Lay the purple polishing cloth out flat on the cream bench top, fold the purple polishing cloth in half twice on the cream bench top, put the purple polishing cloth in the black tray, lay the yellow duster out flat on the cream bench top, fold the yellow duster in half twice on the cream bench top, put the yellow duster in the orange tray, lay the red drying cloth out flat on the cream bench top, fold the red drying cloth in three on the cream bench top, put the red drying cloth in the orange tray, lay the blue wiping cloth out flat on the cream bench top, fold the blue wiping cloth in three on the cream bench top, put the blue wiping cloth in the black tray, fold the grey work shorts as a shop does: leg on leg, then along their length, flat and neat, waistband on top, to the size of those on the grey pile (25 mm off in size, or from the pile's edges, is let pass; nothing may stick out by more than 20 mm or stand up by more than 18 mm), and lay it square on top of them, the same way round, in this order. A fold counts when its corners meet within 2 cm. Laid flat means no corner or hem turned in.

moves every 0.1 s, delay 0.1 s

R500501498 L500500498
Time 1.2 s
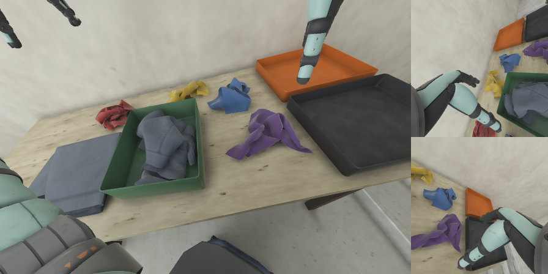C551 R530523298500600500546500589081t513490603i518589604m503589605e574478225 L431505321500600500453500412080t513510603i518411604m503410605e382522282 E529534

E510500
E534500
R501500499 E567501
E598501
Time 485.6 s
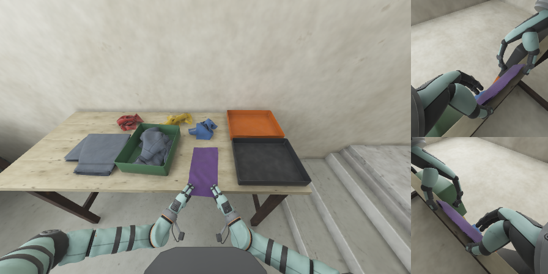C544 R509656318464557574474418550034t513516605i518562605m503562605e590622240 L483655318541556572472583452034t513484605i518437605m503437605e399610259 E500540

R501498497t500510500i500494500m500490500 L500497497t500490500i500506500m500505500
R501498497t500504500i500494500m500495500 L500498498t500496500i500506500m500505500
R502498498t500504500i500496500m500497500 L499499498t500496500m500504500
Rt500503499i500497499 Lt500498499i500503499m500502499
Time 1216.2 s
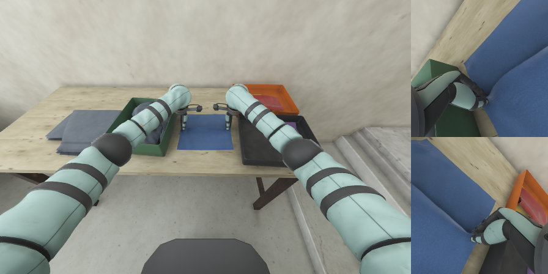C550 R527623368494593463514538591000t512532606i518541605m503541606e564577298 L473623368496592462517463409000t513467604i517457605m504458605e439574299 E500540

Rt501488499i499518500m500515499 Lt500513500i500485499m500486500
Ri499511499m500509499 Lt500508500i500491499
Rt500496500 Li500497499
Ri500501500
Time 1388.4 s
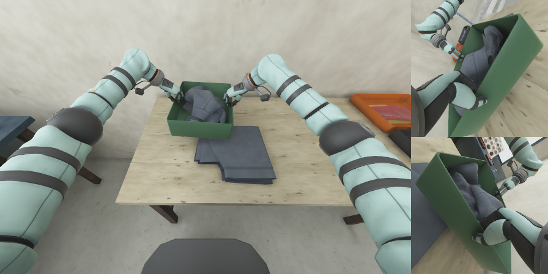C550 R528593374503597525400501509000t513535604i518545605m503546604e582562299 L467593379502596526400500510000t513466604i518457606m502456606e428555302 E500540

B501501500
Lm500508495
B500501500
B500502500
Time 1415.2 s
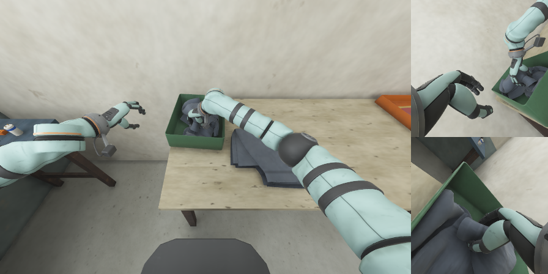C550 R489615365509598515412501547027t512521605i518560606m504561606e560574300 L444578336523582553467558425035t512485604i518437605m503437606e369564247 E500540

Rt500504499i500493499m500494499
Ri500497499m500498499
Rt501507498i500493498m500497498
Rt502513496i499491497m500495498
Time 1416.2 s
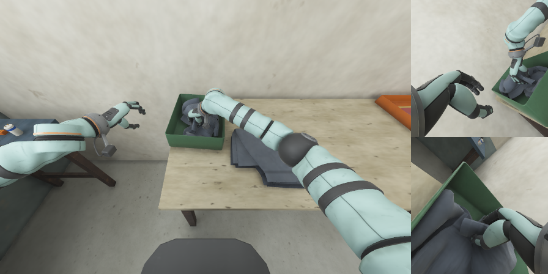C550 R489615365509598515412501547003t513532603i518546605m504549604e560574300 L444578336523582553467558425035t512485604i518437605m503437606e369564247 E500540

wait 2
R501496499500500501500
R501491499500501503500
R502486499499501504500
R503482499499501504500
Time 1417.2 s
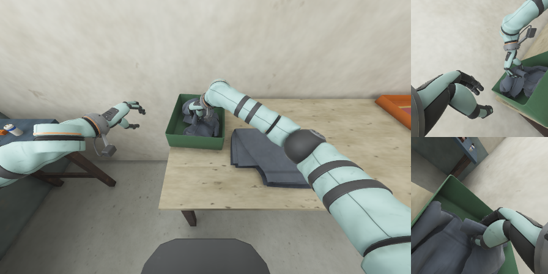C550 R489604365501599513413495549003t513532603i518546605m504549604e564571301 L444578336523582553467558425035t512485604i518437605m503437606e369564247 E500540

R501481500499502504500
R502481500499502504500i499491496
R503480499498502505500
R503481498498502505500
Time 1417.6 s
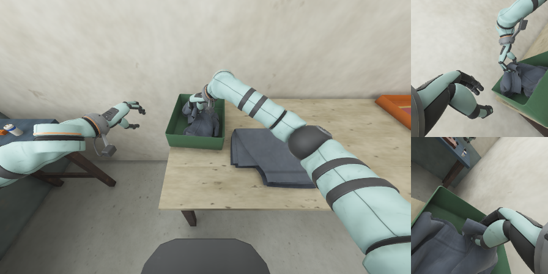C550 R490596365495599510415490552003t513532603i517546605m504549605e566568301 L444578336523582553467558425035t512485604i518437605m503437606e369564247 E500540

R502485498499501504500
R501489499
R501494499500501501500
hold
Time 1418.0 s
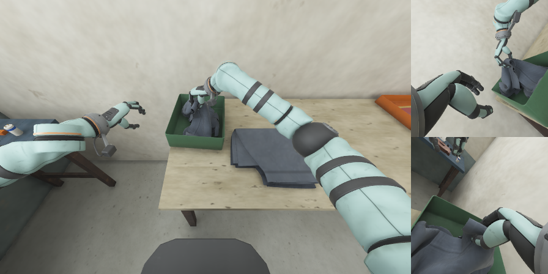C550 R490589365489599508417486554003t512532603i517546605m504549605e567566302 L443578336523582553467558425035t512485604i518437605m503437606e369564247 E500540

Rt502513495
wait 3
R501499499
R501492498500502501500
R502483498499505503500
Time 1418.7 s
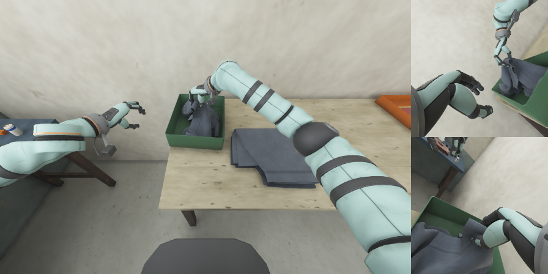C550 R490588365489599508418486555003t512532603i517546605m504549605e567565302 L444578336523582553467558425035t512485604i518437605m503437606e369564247 E500540

R503473498499507505500
R504466497499509506500
R504463497499511507500
R503463497499511507500
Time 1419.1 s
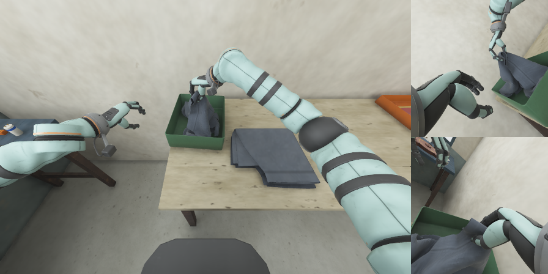C550 R491577364483598508425482563003t512532603i517546605m504549604e570561302 L444578336523582553467558425035t512485604i518437605m503437606e369564247 E500540

R502461497499510506500
R502461496498510506500
R503461496499510507500
R504462495501510507500
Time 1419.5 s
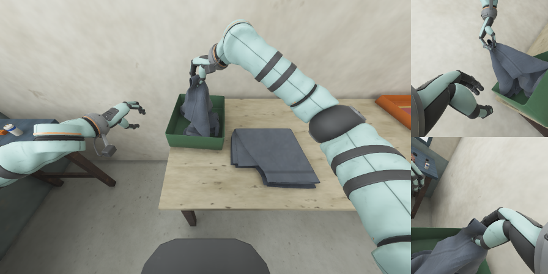C550 R491560364475596509439477575003t512532603i517546605m504549605e572553303 L444578336523582553467558425035t512485604i518437605m503437606e369564247 E500540

R505462495502510507500
R505462494502510507500
R504462494502510507500
R503462494502510507500
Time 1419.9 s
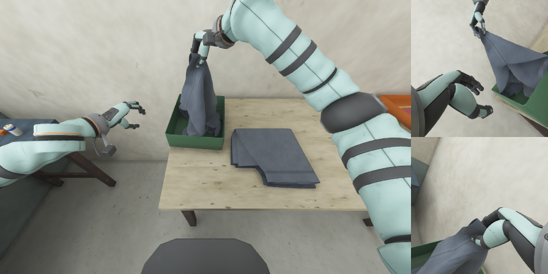C550 R493543362466593516454469583003t512532603i517546604m504549605e575545303 L443578336523582553467558425035t512485604i518437605m503437606e369564247 E500540

R504463493503510507500
R505463493503510507500
R504463494503510506500
R503463493503509506500
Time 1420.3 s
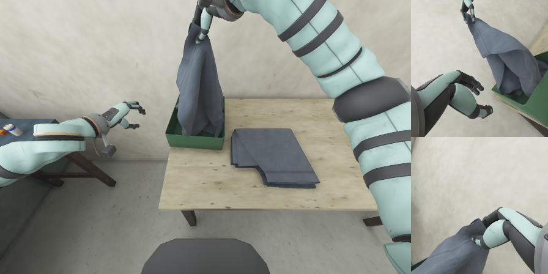C550 R494526360460588525471462588003t512532603i517546604m504549604e575537302 L444578336523582553467558425035t512485604i518437605m503437606e369564247 E500540

R504463490505508506500
R505463488506507505500
R505464488507506504500
R505464488507505503500
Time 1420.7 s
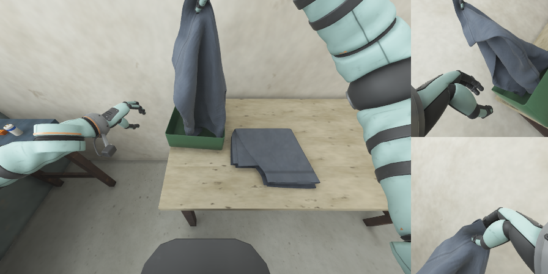C550 R495509357456582535486455588003t512532603i517546604m504549604e575528301 L444578336523582553467558425035t512485604i518437605m503437606e369564247 E500540

R505463487507505504500
R505464487507506504500
R505464487507506504500
R504465488507505504500
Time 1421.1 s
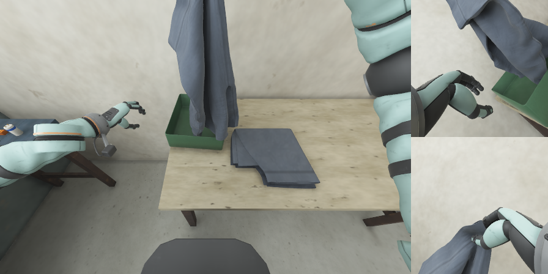C550 R497493353455575548496445584003t512532603i517546604m504549604e574520299 L443578336523582553467558425035t512485604i518437605m503437606e369564247 E500540

R503472490506504503500
R503480492504503502500
R502490495502502501500
hold
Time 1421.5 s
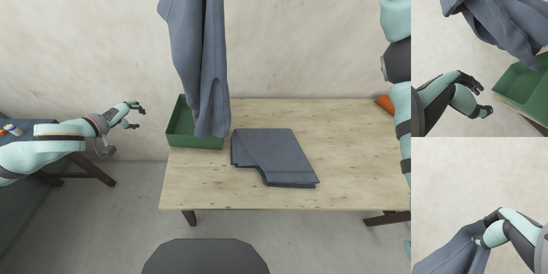C550 R498480349455569556504438579003t512532603i517546604m504548604e572514297 L444578336523582553467558425035t512485604i518437605m503437606e369564247 E500540

R501500498
hold
hold
hold
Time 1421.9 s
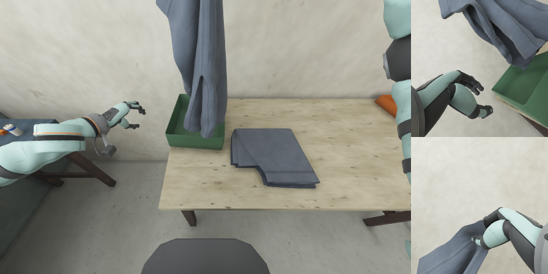C550 R498479349455569557505438578003t512532603i517546604m504548604e572513296 L444578336523582553467558425035t512485604i518437605m503437606e369564247 E500540

hold
R502500498
hold
hold
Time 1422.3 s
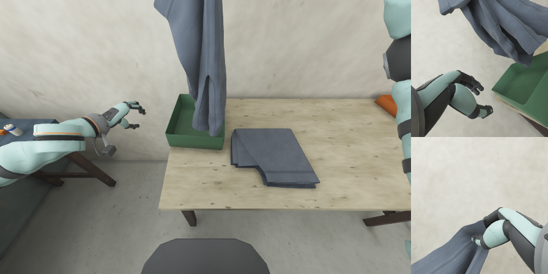C550 R498479349455569557505438578003t512532603i517546604m504548604e572514296 L443578336523582553467558425035t512485604i518437605m503437606e369564247 E500540

hold
hold
hold
hold
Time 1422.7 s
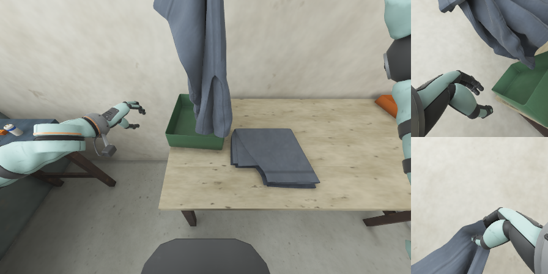C550 R498479349455569557505438578003t512532603i517546604m504548604e572514296 L443578336523582553467558425035t512485604i518437605m503437606e369564247 E500540

hold
hold
hold
hold
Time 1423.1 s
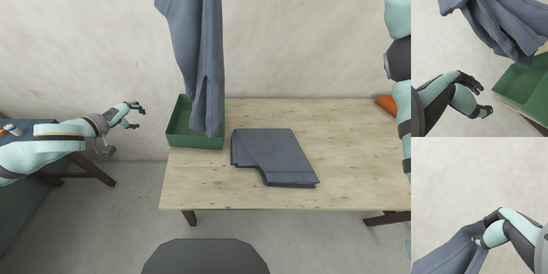C550 R498479349455569557505438578003t512532603i517546604m504548604e572514296 L443578336523582553467558425035t512485604i518437605m503437606e369564247 E500540

B499497500
B497493500
B494488500
B491483500
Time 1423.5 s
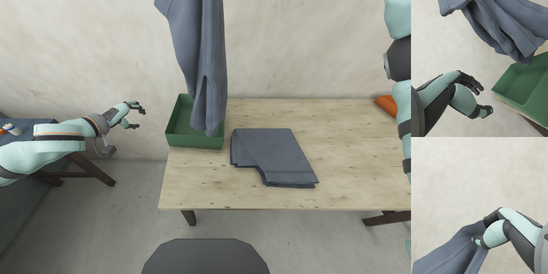C550 R498479349455569557505438578003t512532603i517546604m504548604e573514296 L444578335523582553467558425035t512485604i518437605m503437606e370564247 E500540

B489477501
B488473501
B485468500
L501501500 B483464500
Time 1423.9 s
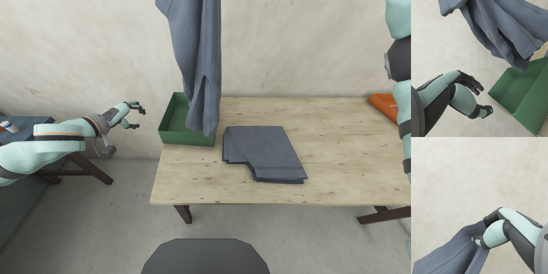C550 R498479349455569557505438578003t512532603i517546604m504548604e573514296 L444578336523582553467558425035t512485604i518437605m503437606e370564248 E500540

B481460501
B479456501
B478452500
B476448500
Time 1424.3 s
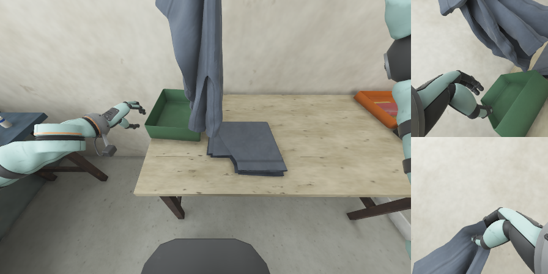C550 R498479349455569557505438578003t512532603i517546604m504548604e573514296 L444578336523582553467558425035t512485604i518437605m503437606e370564247 E500540

B474445501
B473443501
B472441501
B471439501
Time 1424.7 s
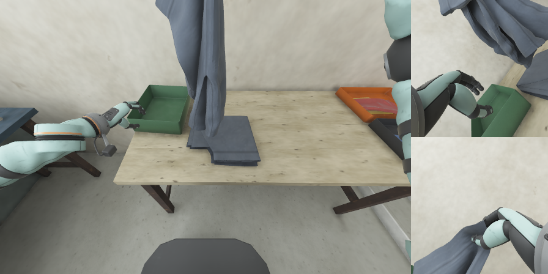C550 R498479349455569557505438578003t512532603i517546604m504548604e573514296 L444578336523582553467558425035t512485604i518437605m503437606e369564247 E500540

B471437501
B470435501
B469435501
B469435501
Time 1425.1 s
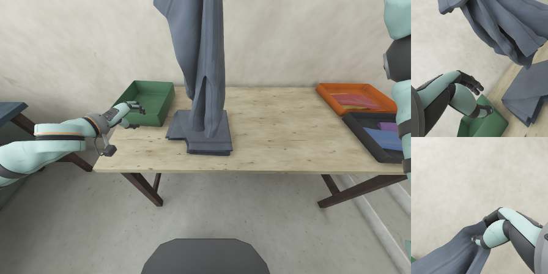C550 R498479349455569557505438578003t512532603i517546604m504548604e573514296 L444578336523582553467558425035t512485604i518437605m503437606e369564247 E500540

B469434501
B470435501
B470436501
B470437501
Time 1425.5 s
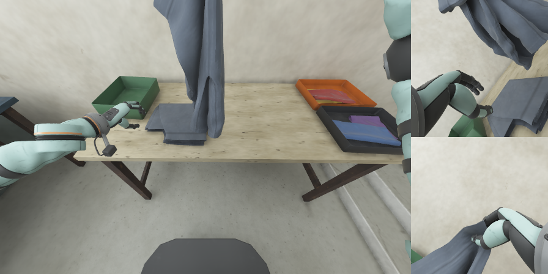C550 R498479349455569557505438578003t512532603i517546604m504548604e572514297 L443578336523582553467558425035t512485604i518437605m503437606e369564248 E500540

B471438501
B472440500
B473443500
B474446501
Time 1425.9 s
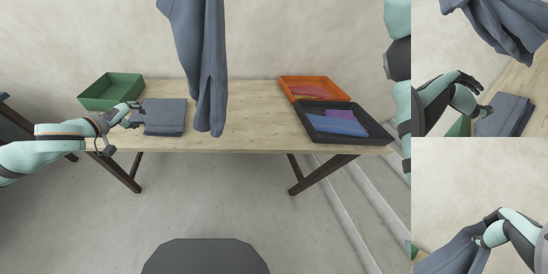C550 R498479349455568557505438578003t512532603i517546604m504548604e572514297 L443578336523582553466558425035t512485604i518437605m503437606e369564248 E500540

B476449501
B478452501
B479455501
B481459500
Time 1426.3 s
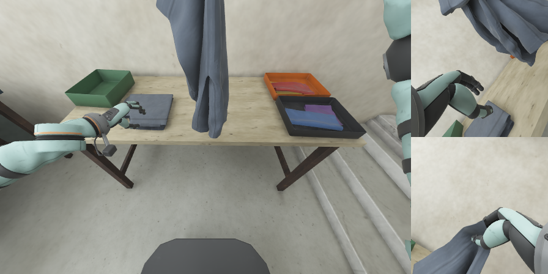C550 R498479349455568557505438578003t512532603i517546604m504548604e572514297 L443578336523582553466558425035t512485604i518437605m503437606e369564248 E500540

B483464500
B485468501
B487473501
B489478500
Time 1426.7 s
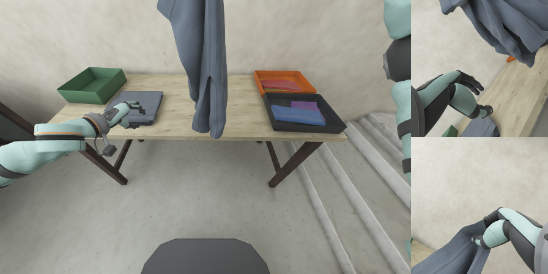C550 R498479349455568557505438578003t512532603i517546604m504548604e572514297 L443578336523582553466558425035t512485604i518437605m503437606e369564248 E500540

B492482500
B494487500
B496492500
hold
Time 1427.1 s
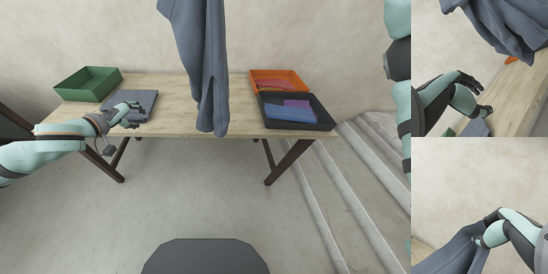C550 R498479349455568557505438578003t512532603i517546604m504548604e572514297 L443578336523582553466558425035t512485604i518437605m503437606e369564248 E500540

hold
hold
hold
hold
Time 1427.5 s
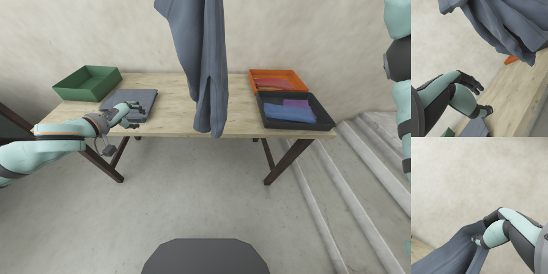C550 R498479349455569557505438578003t512532603i517546604m504548604e573514296 L444578336523582553467558425035t512485604i518437605m503437606e369564247 E500540

hold
E500496
E500477
E500449
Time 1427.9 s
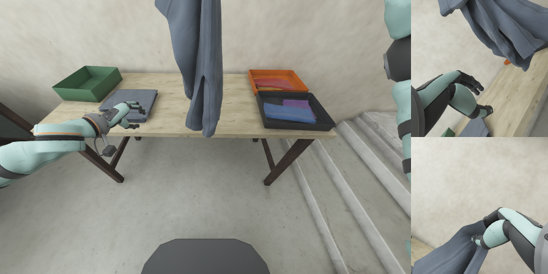C550 R498479349455569557505438578003t512532603i517546604m504548604e572514296 L443578336523582553466558425035t512485604i518437605m503437606e369564247 E500540

E500426
E500421
E500440
hold
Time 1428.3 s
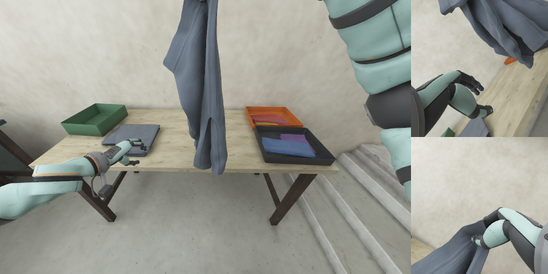C535 R498485346455569557505438578003t512532603i517546604m504548604e572519293 L444584333523582553466558425035t512485604i518437605m503437606e369570244 E500525

hold
hold
hold
hold
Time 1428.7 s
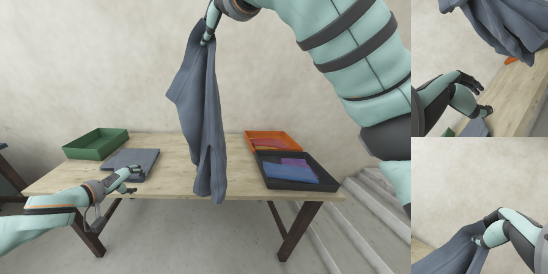C528 R498487345455569557505438578003t512532603i517546604m504548604e573522292 L444587332523582553466558425035t512485604i518437605m503437606e369572243 E500518

hold
hold
hold
hold
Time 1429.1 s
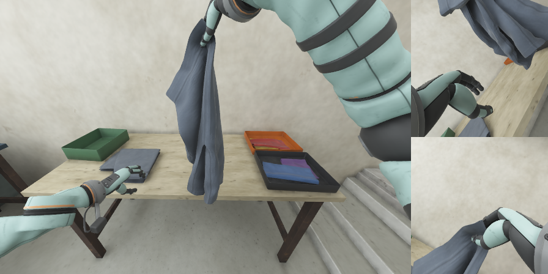C528 R498487345455569557505438578003t512532603i517546604m504548604e573522292 L444587332523582553466558425035t512485604i518437605m503437606e369572243 E500518

hold
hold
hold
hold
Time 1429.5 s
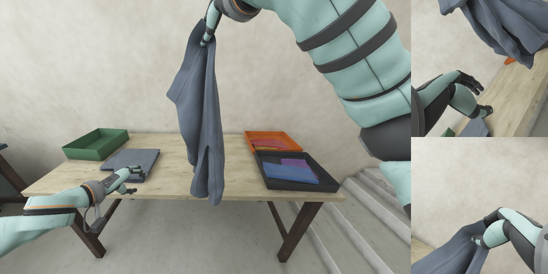C528 R498487345455569557505438578003t512532603i517546604m504548604e572522292 L444587332523582553466558425035t512485604i518437605m503437606e369572243 E500518

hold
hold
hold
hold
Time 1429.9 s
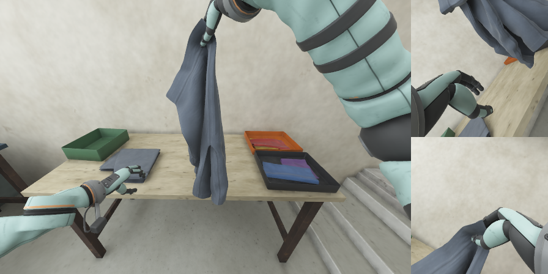C528 R498487345455569557505438578003t512532603i517546604m504548604e572522292 L444587332523582553466558425035t512485604i518437605m503437606e369572243 E500518

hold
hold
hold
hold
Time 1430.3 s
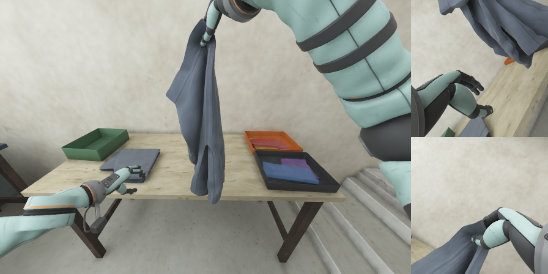C528 R498487345455569557505438578003t512532603i517546604m504548604e572522292 L444587332523582553466558425035t512485604i518437605m503437606e369572243 E500518

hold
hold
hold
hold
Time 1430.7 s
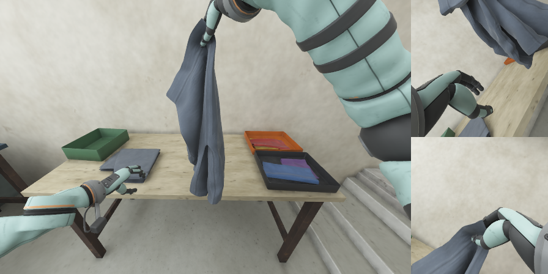C528 R498487345455569557505438578003t512532603i517546604m504548604e572522292 L444587332523582553466558425035t512485604i518437605m503437606e369572243 E500518

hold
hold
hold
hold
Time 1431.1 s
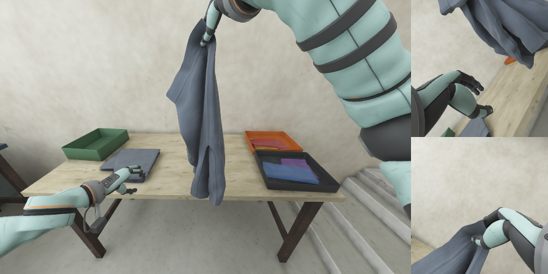C528 R498487345455569557505438578003t512532603i517546604m504548604e572522292 L444587332523582553466558425035t512485604i518437605m503437606e369572243 E500518

L500491501498500497500t500501500i500498500m500498500
L500481503496500494500t500507500i500493500m500493500
L500473505493500492500t500512500i500487500m500488500
L499466507491500489500t500513500i500487500m500487500
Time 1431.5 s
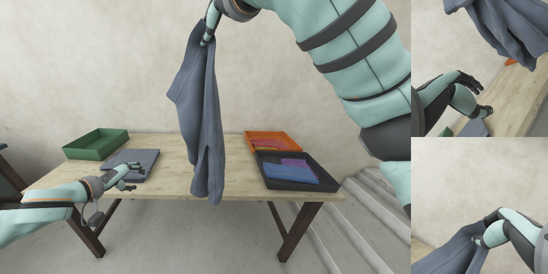C528 R498487345455569557505438578003t512532603i517546604m504548604e573522292 L443583333527582550469557424040t512487604i518435605m503434606e369568244 E500518

L498462508491500487500
L498462508491500487500
L499461508491500488500
L500461507491500488500
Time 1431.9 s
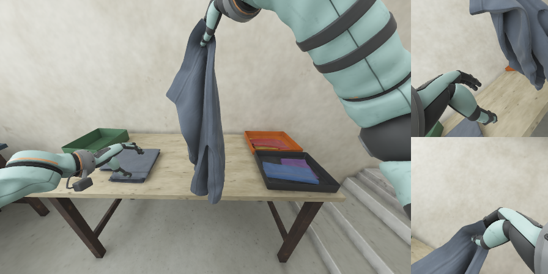C528 R498487345455569557505438578003t512532603i517546604m504548604e572522292 L443567336542582538479550416064t512499605i518422605m503422606e369556247 E500518

L500461507491500487500
L501463506491501487500
L505464506492501487500
L508465505492501487500
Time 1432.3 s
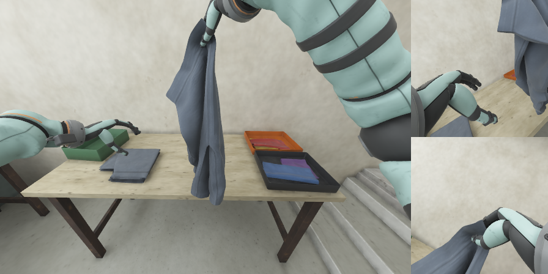C528 R498487345455569557505438578003t512532603i517546604m504548604e573522292 L443547340559577525488539409066t512500604i518422605m503421606e372550254 E500518

L510466505492502486500
L511467505492502486500
L511467506492501487500
L511467506492501487500
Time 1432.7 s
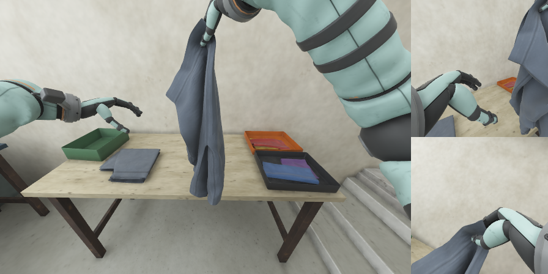C528 R498487345455569557505438578003t512532603i517546604m504548604e573522292 L448531343575565514492529405066t512500604i518422605m503421606e377548263 E500518

L511467505492502486500
L511468504492502487500
L509474504493501489500
L506482503496500492500
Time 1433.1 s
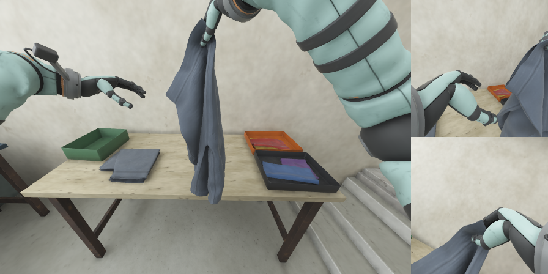C528 R498487345455569557505438578003t512532603i517546604m504548604e572522292 L452518345585552505494519402066t512500604i518422605m503421606e382546270 E500518

L503491501498500496500
L502497499
hold
hold
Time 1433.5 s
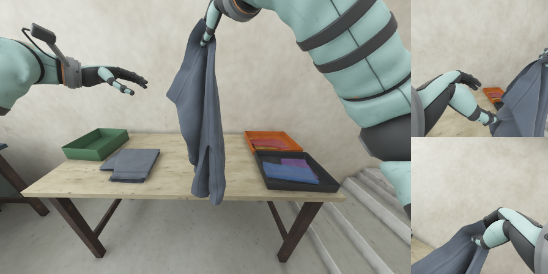C528 R498487345455569557505438578003t512532603i517546604m504548604e573522292 L454512346589546502495514401066t512500604i518422605m503421606e384544272 E500518

hold
hold
hold
hold
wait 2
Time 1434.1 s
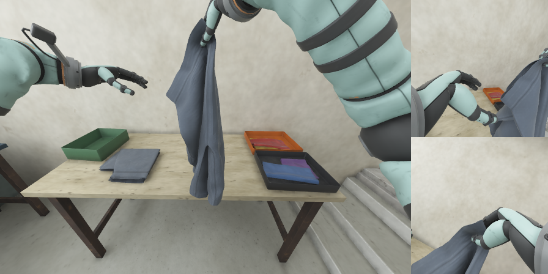C528 R498487345455569557505438578003t512532603i517546604m504548604e572522292 L454513346589546502495515401066t512500604i518422605m503421606e384544272 E500518

hold
hold
hold
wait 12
L503501499498501499500t500495500i500505500m500505500
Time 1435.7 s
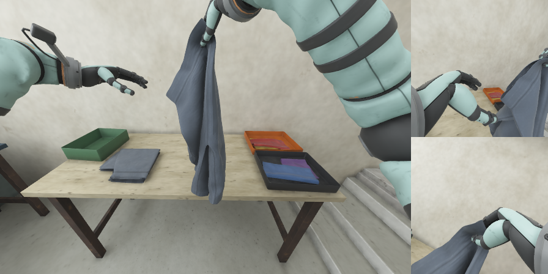C528 R498487345455569557505438578003t512532603i517546604m504548604e572522292 L454513346589546502495515401066t512500604i518422605m503421606e384544272 E500518

L506502501496504497500t500489500i500511500m500510500
L509503503493506495500t500497500i500502500m500500499
L512503504491507494500t501488500i500507500m500503499
L513503505490508494500t500497500i500504500m500505500
